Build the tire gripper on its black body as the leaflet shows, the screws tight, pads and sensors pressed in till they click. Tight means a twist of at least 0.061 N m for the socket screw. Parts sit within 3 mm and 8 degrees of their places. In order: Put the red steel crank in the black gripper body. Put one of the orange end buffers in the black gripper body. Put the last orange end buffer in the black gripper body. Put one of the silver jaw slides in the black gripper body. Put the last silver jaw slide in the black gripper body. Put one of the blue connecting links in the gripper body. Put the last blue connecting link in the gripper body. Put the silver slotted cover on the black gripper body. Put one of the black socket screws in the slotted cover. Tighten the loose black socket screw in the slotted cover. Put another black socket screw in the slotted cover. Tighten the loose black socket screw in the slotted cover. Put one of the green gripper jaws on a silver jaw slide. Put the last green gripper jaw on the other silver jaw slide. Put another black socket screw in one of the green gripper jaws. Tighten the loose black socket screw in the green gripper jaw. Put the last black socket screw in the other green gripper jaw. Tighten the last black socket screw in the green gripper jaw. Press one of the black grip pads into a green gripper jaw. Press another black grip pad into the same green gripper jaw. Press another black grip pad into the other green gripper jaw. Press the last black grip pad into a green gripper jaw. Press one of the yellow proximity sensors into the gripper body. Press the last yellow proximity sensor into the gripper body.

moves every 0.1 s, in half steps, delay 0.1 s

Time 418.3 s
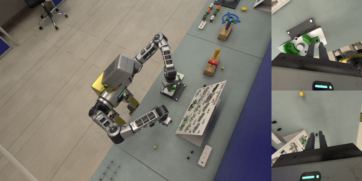C561 R505790338500600500423500564016e438742310 L525796406500600500414500449016e513739477

L500498500500392500500e490482498
L500500500500392500500
L501502501500392500500
L500500500500392500500e485478495
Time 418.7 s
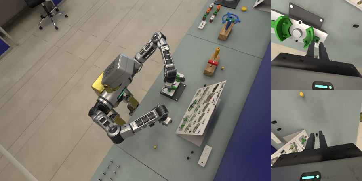C561 R505790338500600500423500564016e439742310 L526796406500600500477500403016e510734476

L500498500500392500500
L500500500500390500500
L500500500500390500500e483478491
L500500500501392501500e494494497
